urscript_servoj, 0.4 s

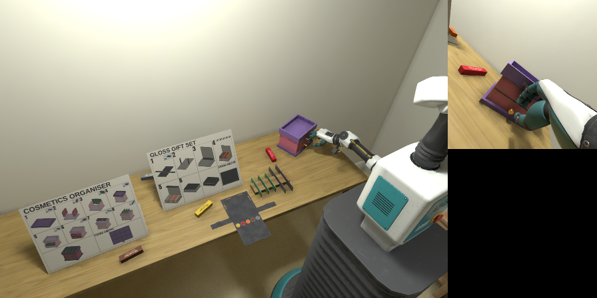R joints 17 17 71 61 -31 -49, 607 -295 860, 49 15 -86, 82 25 52, 16, tips 15 31 125, 24 62 125, 6 62 125, -10 40 67, -22 39 59. Torso joints 451. Base. Camera -231 693 1981, 64 -33 -69, -47 -88 -2
servoj([0.3036, 0.3045, 1.2429, 1.0648, -0.5361, -0.8596])
rq_move(212)
set_thumb([0.015, 0.031, 0.125])
set_index([0.024, 0.062, 0.125])
set_middle([0.006, 0.062, 0.125])
set_ring([-0.010, 0.040, 0.067])
set_little([-0.022, 0.039, 0.059])
set_torso([0.451])
set_base([0.000, 0.000, 0.0000])

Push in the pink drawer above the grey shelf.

servoj([0.2873, 0.3082, 1.2674, 1.0524, -0.5362, -0.8398])
set_index([0.023, 0.062, 0.126])
set_middle([0.007, 0.062, 0.126])
set_base([0.000, 0.000, -0.0005])
